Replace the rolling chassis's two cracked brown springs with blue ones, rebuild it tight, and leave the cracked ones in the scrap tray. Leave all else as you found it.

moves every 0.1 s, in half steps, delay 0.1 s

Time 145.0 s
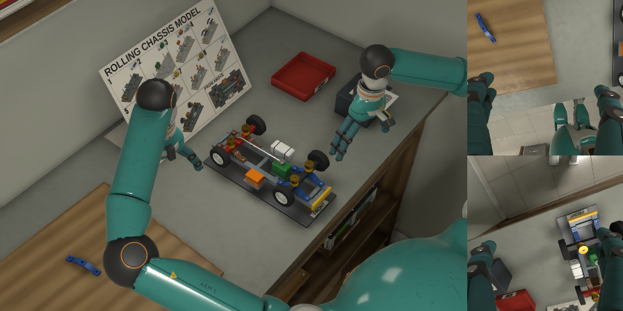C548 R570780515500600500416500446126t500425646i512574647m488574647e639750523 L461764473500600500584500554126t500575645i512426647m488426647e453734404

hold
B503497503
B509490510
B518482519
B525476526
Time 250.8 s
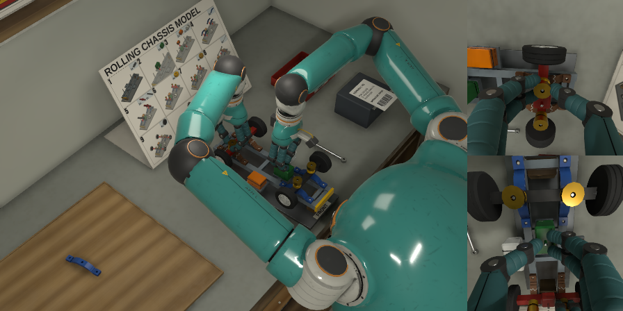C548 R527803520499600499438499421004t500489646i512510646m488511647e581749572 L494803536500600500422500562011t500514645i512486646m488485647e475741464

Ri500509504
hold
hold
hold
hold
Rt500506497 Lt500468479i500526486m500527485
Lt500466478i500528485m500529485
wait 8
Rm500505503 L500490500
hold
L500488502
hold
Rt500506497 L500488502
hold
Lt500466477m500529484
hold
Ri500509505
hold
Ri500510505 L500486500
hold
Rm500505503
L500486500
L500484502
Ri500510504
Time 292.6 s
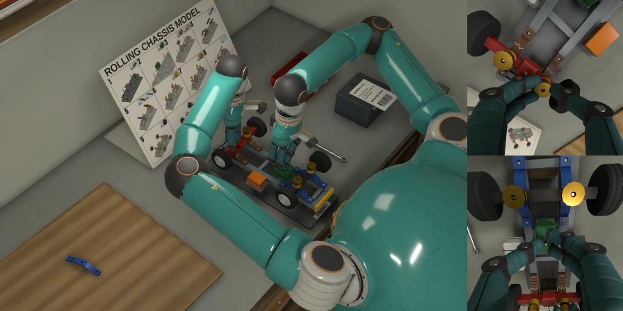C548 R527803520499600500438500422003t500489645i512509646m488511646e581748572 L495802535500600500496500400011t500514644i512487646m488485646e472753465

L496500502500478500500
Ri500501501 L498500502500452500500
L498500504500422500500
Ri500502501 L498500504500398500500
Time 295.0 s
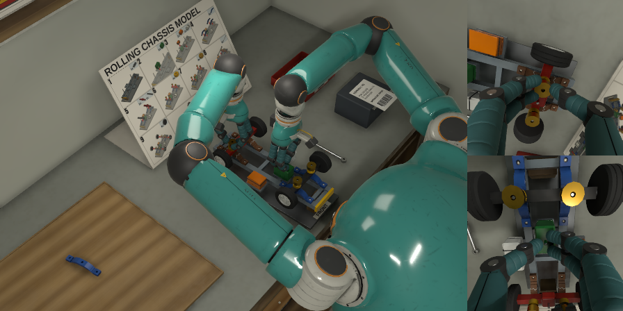C548 R526803520499600500438500421004t500489645i512509646m488510646e581748572 L494801536500600500405500532011t500514644i512487646m488485646e475742464

L500500500500390500500
L500500500500386500500
Ri500506502m500501501 L500500500500388500500
L500500500500392500500
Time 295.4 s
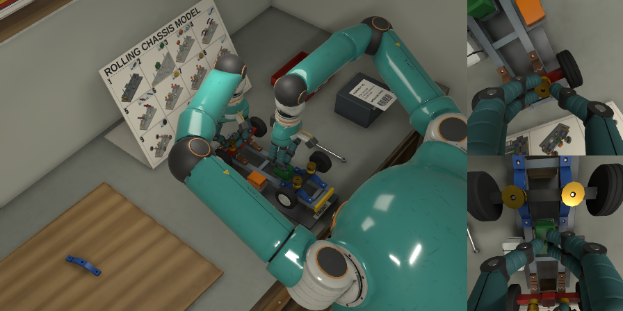C548 R526803520499600500438500421004t500489645i512509646m488510646e581748572 L494801535500600500412500452011t500514644i512488646m488485646e475739463

Rt500494504i500506503 L500500502500410500500
Ri500506503 L498500502500436500500
Rm500502501 L498498502500466500500
L498494502500488500500
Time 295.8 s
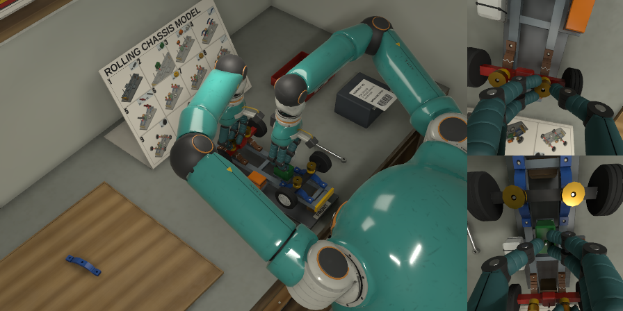C548 R527803520499600500438500422003t500489645i512510647m488510647e581748572 L494801535500600500453500411011t500514644i512488646m488485646e476736463

Rt500493503i500506502
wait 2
L498494502t500485493i500510496m500513495
L498492502t500499500i500501500m500501500
L498488502500504500500t500501500i500499500m500499500
L498486502500510500500t500502500i500498500m500498500
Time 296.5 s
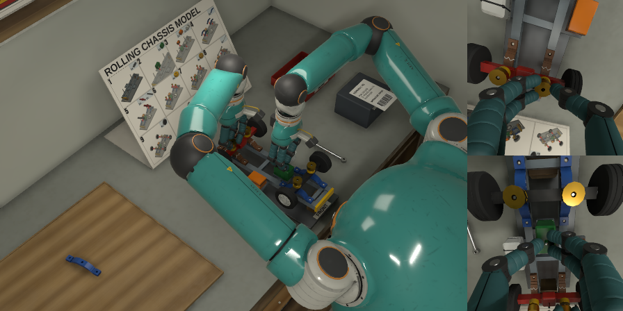C548 R527803520499600500438500421003t500490645i512510647m488510647e581748572 L494801535500600500455500410013t500515645i512486646m488484647e477735463

Rt500492503 L496492500498528500500t500503499i500496499m500496499
L496498500498550500500t500507500i500492500m500494500
L498500502500578500500m500495500
L498500502500600500500t500505501i500495501
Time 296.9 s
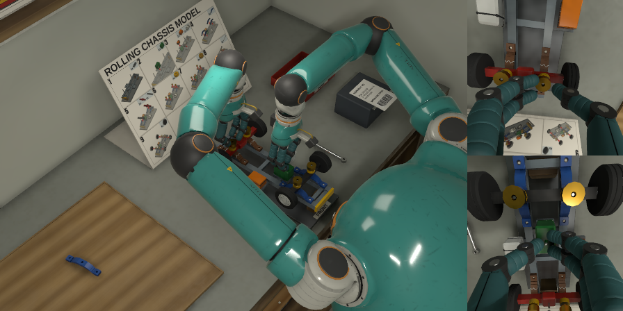C548 R527803520499600500438500422004t500489645i512510646m488510647e581748572 L494798535500600500438500422019t500519644i512483646m488481646e477735463

Rt500492503 L498502502498608500500i500497501e496514502
L496502504498610500500e498512504
Ri500507503 L498502504500612500500i500499500m500499500e496512504
L498502504500612500500t500501500e496514502
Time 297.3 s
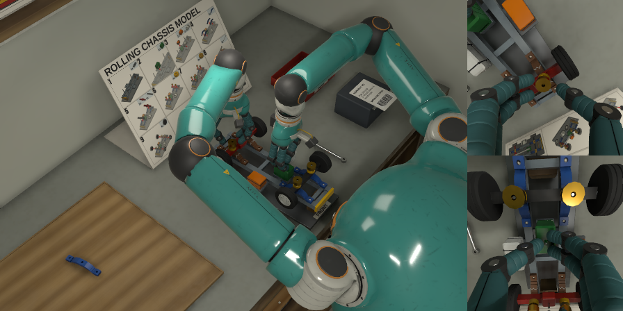C548 R527803520499600500438500422004t500489645i512510646m488510646e581748572 L494798536500600500401500488028t500523645i512478647m488478646e476738463

L498504504500612500500e496514504
L498502504500610500500
L500498504500610500500
L500502504498612500500
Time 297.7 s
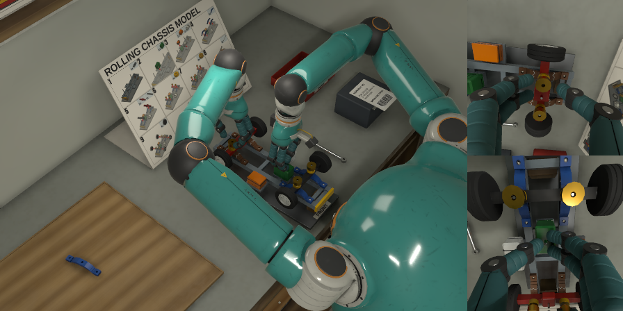C548 R527803520499600500438500421004t500489645i512510646m488510646e581748572 L494798536500600500425500566029t500524645i512477647m488477646e475741464

L500502504500612500500
Ri500508503 L502502504500610500500
Rt500493503m500502501 L502502500500612500500
L502502502500612500500
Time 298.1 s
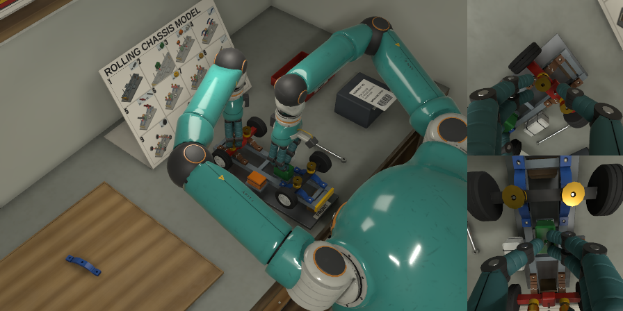C548 R527803520499600500438500421004t500489645i512510646m488510646e581748572 L494798537500600500498500600029t500524645i512477647m488477646e474744465

L500502500500612500500
L500502500500610500500
L500502500500610500500e500504502
L500500500500612500500
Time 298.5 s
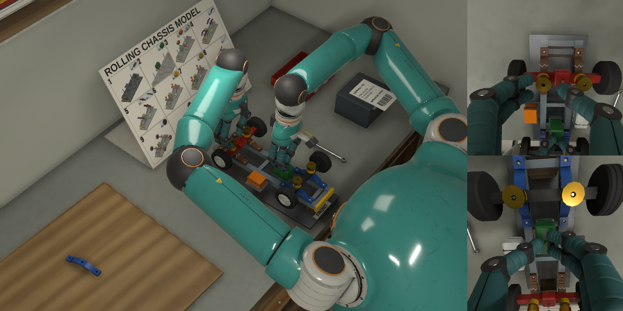C548 R527803520499600500438500421004t500489645i512510646m488510646e581748572 L495798536500600500572500569029t500524645i512477647m488477646e474747465

L500500500500612500500
Ri500509503m500503501 L498506498498612500500
L498500500500612500500
L498502500500610500500
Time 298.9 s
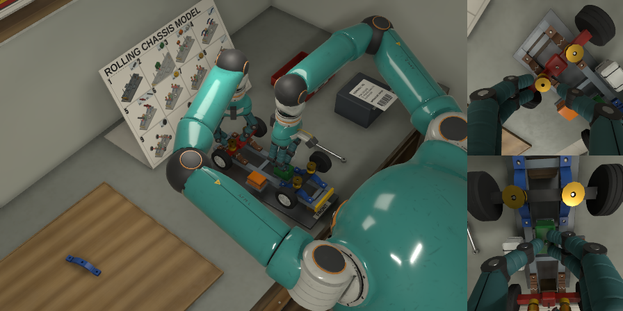C548 R527803520499600500438500421004t500489645i512510646m488510646e581748572 L495798536500600500600500493029t500524645i512477647m488477646e473749465

L498502498500612500500
L498504498500612500500
L496506500500612500500
L496508500498606500500
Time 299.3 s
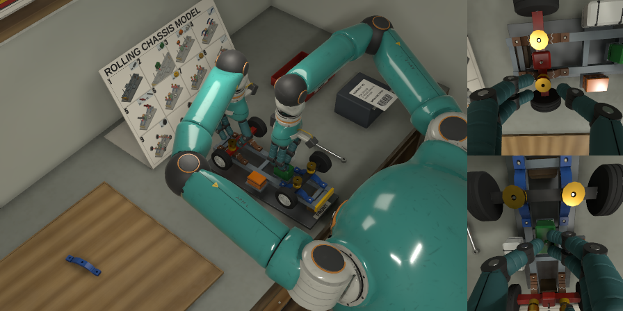C548 R527803520499600500438500421004t500489645i512510646m488510646e581748572 L495798535500600501561501421029t500524645i512477647m488477646e473751465

L496508500498588500500
L496506500500564500500
L498508502500534500500
Rm500503502 L498514502500512500500
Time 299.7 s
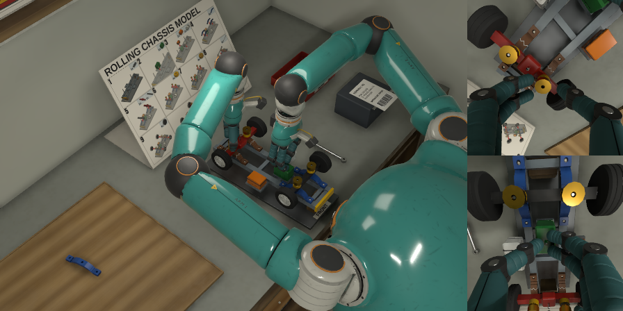C548 R527803520499600500438500421004t500489645i512510646m488510646e581748572 L494800535500600500501500400029t500524645i512477647m488477646e472753465

hold
hold
Ri500509504
hold
L498502502t500496500i500504500m500504500
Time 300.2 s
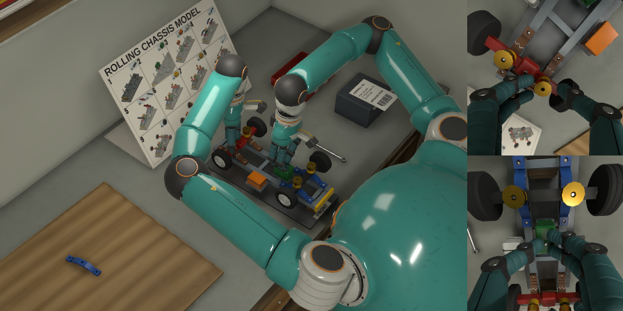C548 R527803520499600500438500421004t500489645i512510646m488510647e581748572 L494801535500600500496500400029t500524645i512477647m488477646e472754465

Lt500495500i500505500
Lm500504500
Ri500510504 Lt500495500i500505500m500504500
Lt500495500i500505500m500504500
Li500505500m500504500
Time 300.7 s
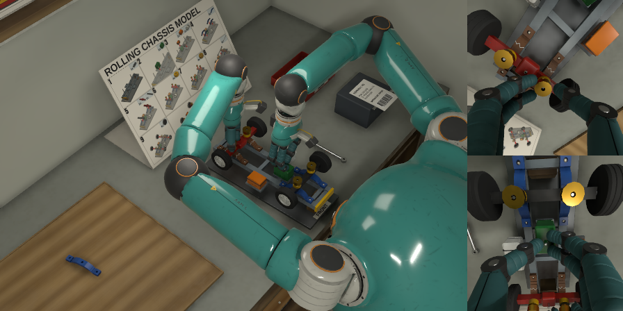C548 R527803520499600500438499421004t500489645i512510647m488510647e581748572 L494801535500600500496500400020t500519645i512482647m488482646e472754465

Lt500501500i500500499m500504500
Lt500494498i500505498m500504499
Rm500504501 Lt500482492i500514494m500512495
Lt500477489i500518493m500516493
hold
Ri500511503 Lm500516494
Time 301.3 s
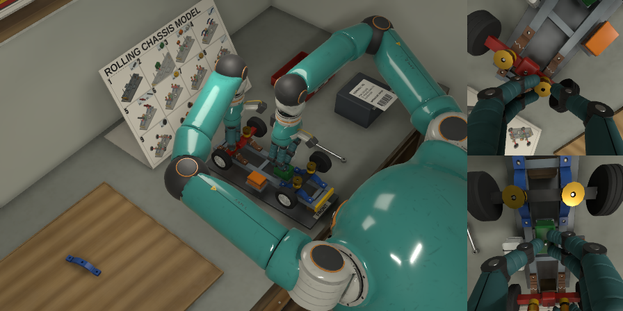C548 R527803520499600500438499421004t500489645i512510647m488510647e581748572 L494801535500600500496500400012t500515645i512486646m488485646e472754465

hold
Lm500516493
Rm500503502
Ri500510504
Lt500478489i500517493m500517493
L498500502500496500500
L498500502500478500500
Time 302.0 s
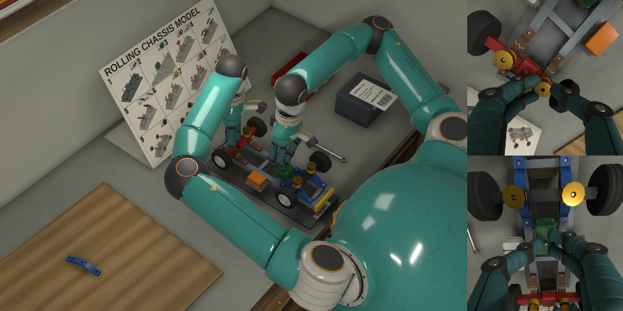C548 R527803520499600500438499421004t500489645i512511646m488511647e581748572 L494801535500600500496500400012t500515645i512486646m488485646e472754465

L498500502500454500500
L498500502500424500500
L498500504500400500500t500476488i500518493m500519492e502488500
L498500504500390500500t500474485i500520491m500521490e502486500
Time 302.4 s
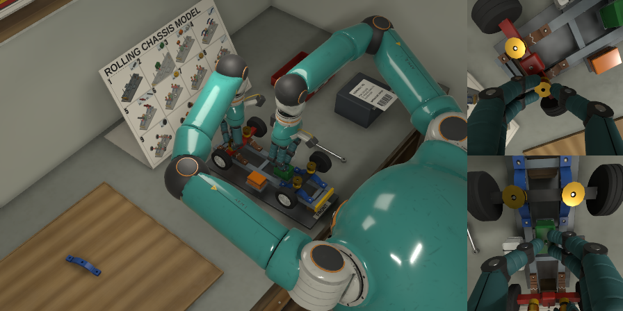C548 R527803520499600500438499421004t500489645i512511647m488511647e581748572 L495801535500600500539500408012t500515645i512487646m488485646e472753465

L498500504500386500500t500471483i500521490m500522489e502490500
L498500504500388498500e502492500
L498500504500388500500t500472484
Ri500509504 L498500504500388500500
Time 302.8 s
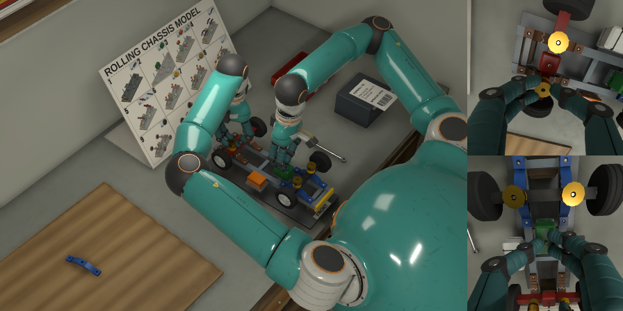C548 R527803520499600500438499421004t500489645i512511647m488511647e581748572 L495801536500600500594500467011t500514645i512487646m488486646e473751465

L496500504500388500500
L496500504500388500500
Rm500503501 L496500504500388500500
L496500502500388500500
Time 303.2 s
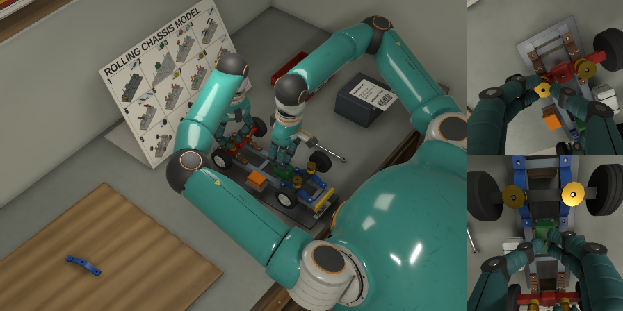C548 R527803520499600500438499421004t500489645i512510647m488510647e581748572 L495801536500600500588500548011t500514644i512487646m488485646e473750465

Rt500493503 L496500502500388500500
L496502502500386500500
L496502502500388500500e502484496
L496500502500388500500
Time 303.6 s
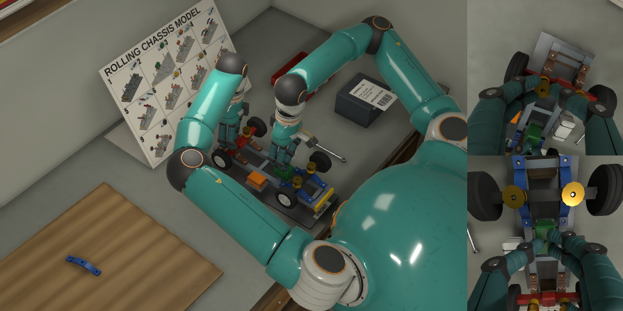C548 R527803520499600500438499421004t500489645i512510647m488510647e581748572 L494801537500600500522500597011t500514644i512487646m488485646e474748465

L496500500500388500500
L496500500500388500500
L498502500500388500500
L498502500500388500500
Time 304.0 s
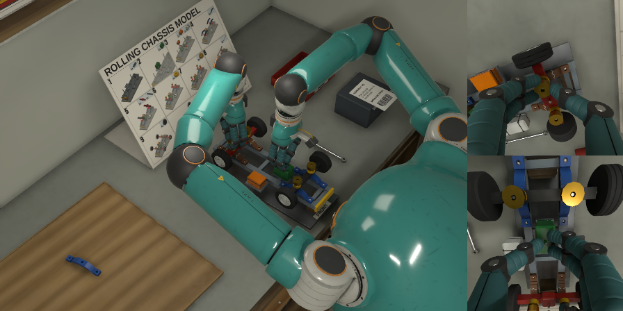C548 R527803520499600500438499422004t500489645i512510647m488510647e581748572 L494801536500600500443500582011t500514644i512487646m488485646e474745465

L498500500500388500500
L498500500500388498500
L498502498500388498500
L500502498500388500500e504480496
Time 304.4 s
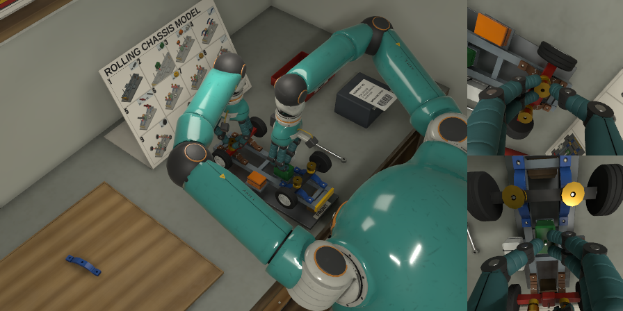C548 R527803520499600500438499422004t500489645i512510647m488510647e581748572 L494801536500600500401500513011t500514644i512487646m488485646e474743464

Rm500502501 L500500500500388500500m500524489e506476498
L500500500500388500500
L500502500500390500500
L500502500500410500500
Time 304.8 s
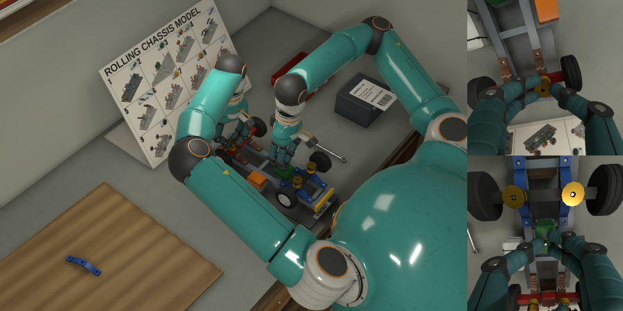C548 R527803520499600500438499422004t500489645i512510647m488510647e581748572 L494801535500600500424500435011t500514644i512487646m488485646e475739463

L500500502500436500500
L500496502500466500500
Ri500510503 L498496502
L498498502
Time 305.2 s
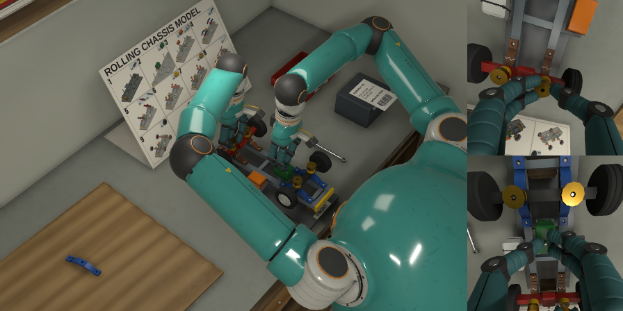C548 R527803520499600500438499422004t500489645i512510647m488510647e581748572 L494800535500600500455500411011t500514644i512487646m488485646e476737463

hold
hold
L498494502
L498488502
L498484502
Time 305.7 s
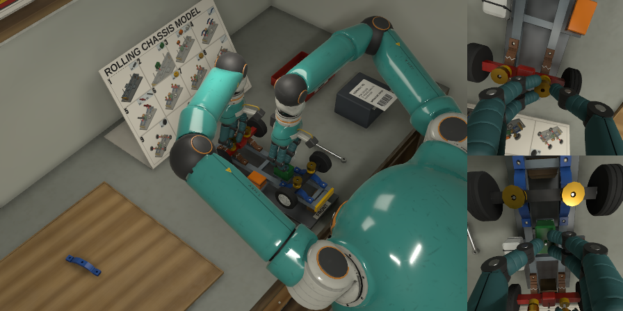C548 R527803520499600500438500421004t500489645i512511647m488511647e581748572 L494800535500600500455500411011t500514644i512487646m488485646e476736463

L498482502
Ri500509503 L498478500500510500500
L496478498500522500500
L487490491500530498500
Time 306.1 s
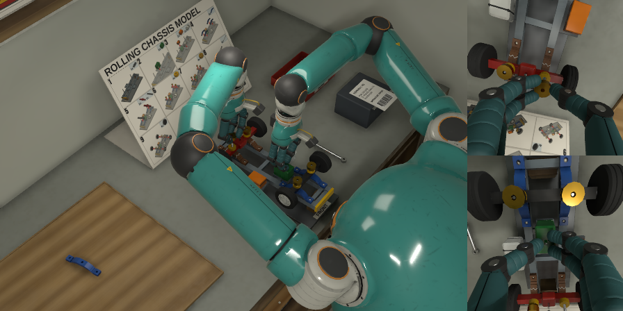C548 R527803520499600500438500421004t500489645i512511647m488511647e581748572 L494795535500600500453500412011t500514644i512487646m488485646e477735463

L478500480498532500500
Rt500493503 L474506472498534500500
L476504472500534500500
Ri500509504 L474506472500532500500
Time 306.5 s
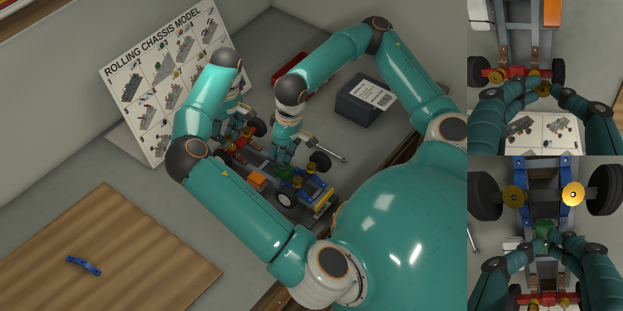C548 R527803520499600500438500421004t500489645i512511647m488511647e581748572 L491794531500600500433500425011t500514644i512487646m488485646e474735459

L474506472500532500500
L474506472500532498500
L472504472498532498500
L472504472498532500500
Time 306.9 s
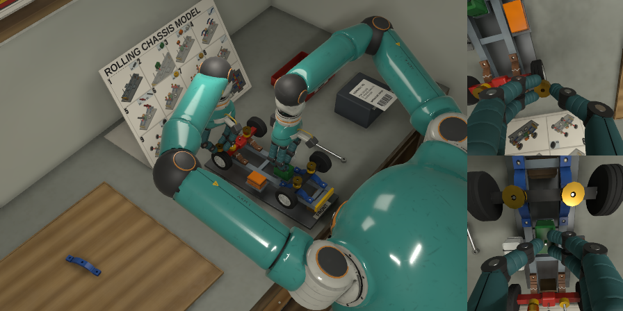C548 R527803520499600500438499421004t500489645i512511647m488511647e581748572 L485795525500600500417500444011t500514644i512487646m488485646e469736452

L472504472500532500500
L474506472500532500500e485498467
Ri500509503m500501501 L474506472500532500500e485502469
L474506472500532500500t500473485i500521491m500524488e485504469
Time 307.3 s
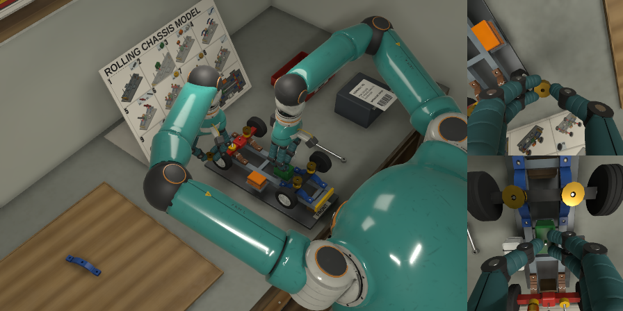C548 R527803520499600500438499421004t500489645i512510647m488510647e581748572 L480796518500600500406500466011t500514644i512487646m488485646e465737445

L474508472498532500500
L478510476500532500500
Rt500494503 L480520480500532500500
L487536489500532500500
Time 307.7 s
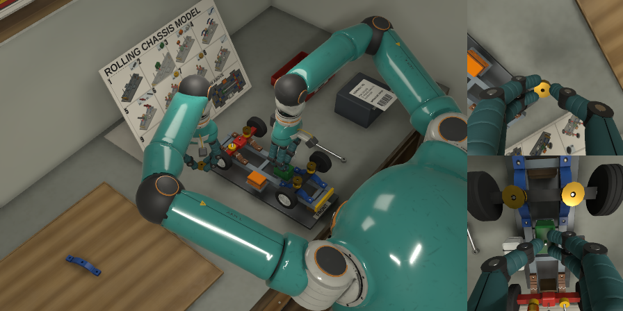C548 R527803520499600500438499421004t500489645i512511647m488510647e581748572 L475797512500600500401500489011t500514644i512487646m488485646e462738438

L496554498498530500500
L498564500498528500500
L498566498500528500500
L498564498500528500500
